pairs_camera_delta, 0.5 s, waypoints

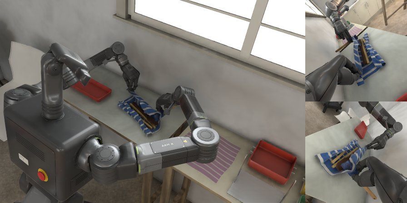R 60 56 1363, 8 62 78, -78 -44 44, 3, tips 20 48 122, 24 68 128, 8 66 127, -10 42 56, -22 42 51. L -122 -72 1504, -1 79 61, -75 -41 52, 0, tips 13 -45 124, 25 -51 126, 7 -54 127, -10 -43 56, -22 -42 51. Base. Camera 1757, 7 -77 -64

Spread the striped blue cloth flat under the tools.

R: position x=+6 y=+2 z=-3 rotation rx=-0.2 ry=+0.0 rz=-0.2 grip=-3 thumb thumb_x=+3 thumb_y=+28 thumb_z=-17 index index_x=-4 index_y=-25 index_z=-9 middle middle_x=-1 middle_y=-10 middle_z=-3 ring ring_x=+0 ring_y=+0 ring_z=+0 little little_x=+1 little_y=-1 little_z=+0 | L: position x=-8 y=+0 z=+2 rotation rx=+0.1 ry=-0.2 rz=+0.0 thumb thumb_x=+7 thumb_y=-38 thumb_z=-23 index index_x=-8 index_y=+23 index_z=-12 middle middle_x=-4 middle_y=+24 middle_z=-15 ring ring_x=+0 ring_y=+0 ring_z=+0 little little_x=+0 little_y=+0 little_z=+0 | base forward=+0 left=+0 turn_left=+0.0
